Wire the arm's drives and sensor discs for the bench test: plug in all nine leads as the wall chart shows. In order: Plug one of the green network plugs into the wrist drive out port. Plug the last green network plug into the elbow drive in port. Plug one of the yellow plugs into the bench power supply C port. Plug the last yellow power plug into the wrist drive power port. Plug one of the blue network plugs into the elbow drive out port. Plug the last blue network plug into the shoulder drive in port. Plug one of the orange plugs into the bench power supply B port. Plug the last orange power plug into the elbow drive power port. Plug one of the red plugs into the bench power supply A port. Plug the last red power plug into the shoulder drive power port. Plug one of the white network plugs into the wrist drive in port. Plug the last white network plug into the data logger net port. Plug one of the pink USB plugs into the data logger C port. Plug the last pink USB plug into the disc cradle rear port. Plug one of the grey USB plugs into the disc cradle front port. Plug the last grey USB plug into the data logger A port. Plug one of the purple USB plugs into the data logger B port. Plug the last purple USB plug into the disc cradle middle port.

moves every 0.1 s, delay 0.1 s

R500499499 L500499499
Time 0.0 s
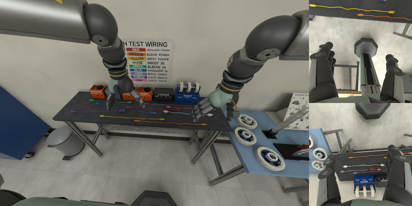C543 R561584320500600500400500508126t500425645i523574647m500574647r477574647e615498268 L469581333500600499600500492126t500576645i523426647m500426647r477426647e408492292 E505543

Li500498499r500498499
Li500490495r500490495
Li500486493r500486493
Li500480489r500480489
Li500485491r500485491
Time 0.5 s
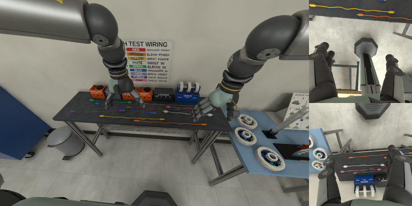C543 R561584320500600500400500508126t500425645i523574647m500574647r477574647e615498268 L469581333500600499600500492126t500576645i523416642m500426647r477416642e408492292 E505543

Li500487491r500487491
Li500491492r500491492
hold
hold
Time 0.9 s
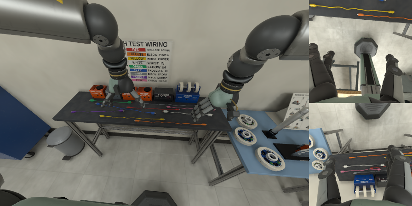C543 R561584320500600500400500508126t500425645i523574647m500574647r477574647e615498268 L469581333500600499600500492126t500576645i523400631m500426647r477400631e408492292 E505543

Ri500503499r500503499
Ri500511495r500511495 Li500499500r500499500
Ri500517491r500517491 Li500500501r500500501
Ri500521487r500521487 Li500500501r500500501
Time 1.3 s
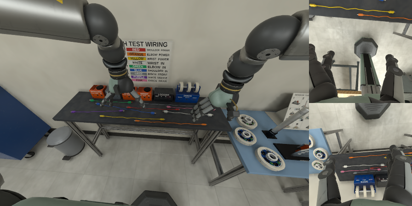C543 R561584320500600500400500508126t500425645i523580644m500574647r477580644e615498268 L469581333500600499600500492126t500576645i523397628m500426647r477397628e408492292 E505543

Ri500517489r500517489
Ri500512492r500512492
Ri500508494r500508494 Li500499499r500499499
hold
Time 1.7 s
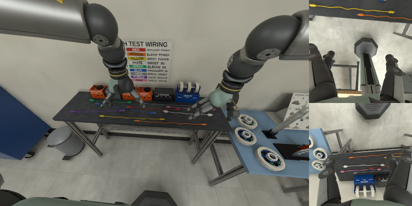C543 R561584320500600500400500508126t500424645i523601631m500574647r477601631e615498268 L469581333500600499600500492126t500576645i523399630m500426647r477399630e408492292 E505543

hold
R504502496t500504500m500496500 L494502497t500496500m500504500
R511507492t500507500m500493500 L486506494t500493500m500507500
R511507492t500510500m500490500 L486506493t500490500m500510500
Rt500511500m500490500 Lt500489500m500510500
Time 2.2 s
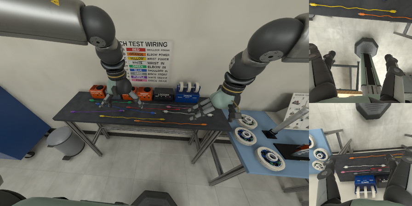C543 R564586318500600500400500508124t500428645i523603629m500570647r477603629e617499267 L466582332500600499600500492124t500572645i523399630m500430647r477399630e405493291 E505543

R500500498t500509500m500490500 Lt500491500m500511500
Rt500508499m500490499 L500500500t500492500m500511500
Rt500506499m500489499 Lt500494500m500511500
R500499499t500506500m500489500 Lt500494499m500511499
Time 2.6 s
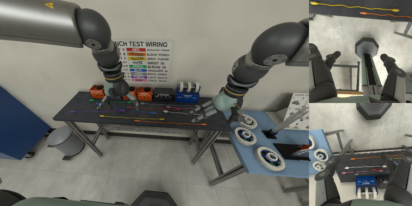C543 R565587317500600500400500508100t500439645i523603629m500557647r477603629e618500266 L465583332500600499600500492100t500561646i523399630m500443647r477399630e404493291 E505543

Rt500507500m500489499 Lt500494499m500511497
R500498497t500508500m500489494 L499498497t500493499m500511493
Rt500509499m500489489 Lt500492499m500511489
Rt500509499m500489486 Lt500491499m500511487
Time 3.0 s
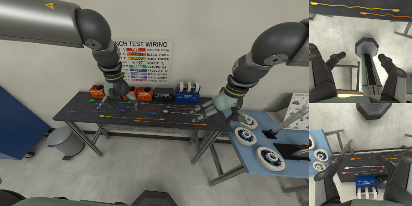C543 R565587317500600500400500508080t500446645i523603629m500543645r477603629e618500266 L465583331500600499600500492079t500554645i523399630m500457644r477399630e403493290 E505543

Rt500509496m500490489 Lt500491496m500510490
Rt500509493m500490494 Lt500490493m500510495
Rt500509490m500490498 Lt500491490m500510498
R499495499t500509488m500489500e498495501 L500496499t500490488m500511500e501496501
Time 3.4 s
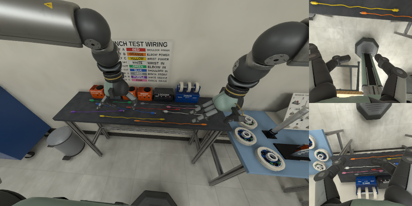C543 R565587317500600500400500508055t500457642i523603629m500529631r477603629e619500266 L465583331500600499600500492055t500544642i523399630m500471631r477399630e403493290 E505543

R499488499t500509490m500495500e498488501 L500488499t500490490m500505500e501489501
R500480499t500509494m500495500e499482501 L499480498t500491494m500505500e501482501
R500475498t500508497m500497500e499479501 L499476498t500493498m500503500e501479500
R500474498t500507500m500497500e499478500 L500475499t500494500e502478500
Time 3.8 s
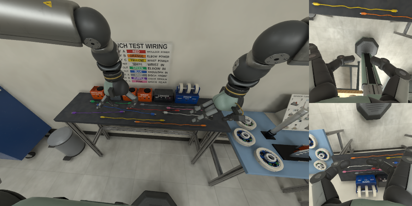C543 R565586317500600500400500508035t500468629i523603629m500521631r477603629e618500266 L465582331500600499600500492034t500531629i523399630m500479631r477399630e403493290 E505543

R499476499t500506500e499479501 L500476499t500494501e502479501
R500479499t500506501e499479502 L500479499t500494500e501480501
R500481499e499480502 L500481499t500495500e501480502
R499479499t500504500e499479502 L499479499t500495500e501480501
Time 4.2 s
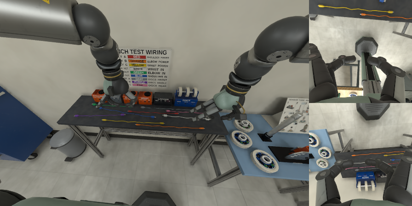C543 R565585317500600500400500508025t500475629i523603629m500518631r477603629e618499265 L465581331500600499600500492025t500525629i523399630m500482631r477399630e404493290 E505543

R499478499t500500499m500499499e499479502 L499478499t500500499i500499499m500502499r500499499e501479501
R500481498t500502498i500499501m500495498r500499501e499481502 L500481498t500498498i500501500m500507497r500501500e501481502
R500487498t500501500i500500499m500499500r500500499e500484504 L500487498t500498500i500499499m500501500r500499499e501484504
Rt500501500m500499500e500491504 Lt500497499m500503499
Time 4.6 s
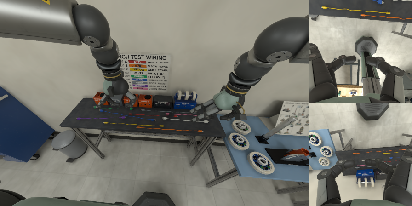C543 R565585317500600500400500508021t500478629i523603629m500517630r477603629e618499265 L465581331500600499600500492020t500522629i523400631m500484630r477400631e404493290 E505543

Rt500505499i500499501m500495498r500499501 Lt500498501i500497498m500497502r500497498
Rt500502500i500504497m500502501r500504497 Li500496496m500497501r500496496
Ri500504496r500504496 Li500497497r500497497
Ri500503497r500503497 Li500498498r500498498
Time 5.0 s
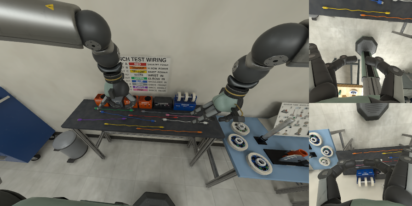C543 R565587317500600499400500508015t500481628i523600632m500513629r477600632e618500266 L465583331500600499600500492017t500519629i523399631m500484630r477399631e403493290 E505543

hold
Ri500503497r500503497 L500500499500499499500
L500503499500497498500
R499499500 L499507499499495497500e493511506
